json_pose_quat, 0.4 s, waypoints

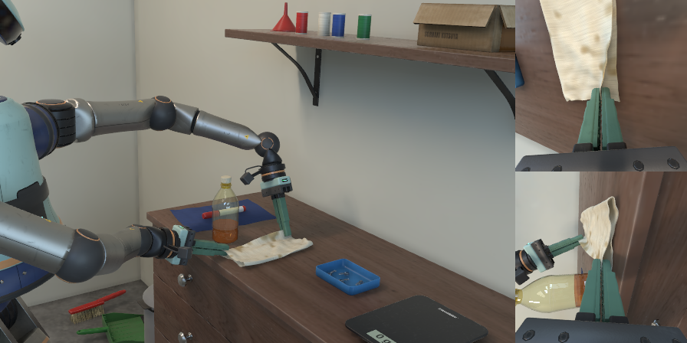R 418 320 17, 67 68 -30, -20 -22 -95, 2. L 548 464 21, 30 -28 -91, -69 60 -41, 2. Camera 727 -935 581, -17 95 -28, 98 19 3
{"right": {"position": [0.418, 0.320, 0.017], "rotation": [0.546, -0.748, 0.303, -0.227], "gripper": 0.002}, "left": {"position": [0.548, 0.464, 0.021], "rotation": [0.080, -0.402, 0.892, -0.192], "gripper": 0.002}}

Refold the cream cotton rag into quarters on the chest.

{"right": {"position": [0.418, 0.320, 0.015], "rotation": [0.544, -0.749, 0.303, -0.226], "gripper": 0.000}, "left": {"position": [0.548, 0.463, 0.022], "rotation": [0.079, -0.402, 0.892, -0.192], "gripper": 0.014}}
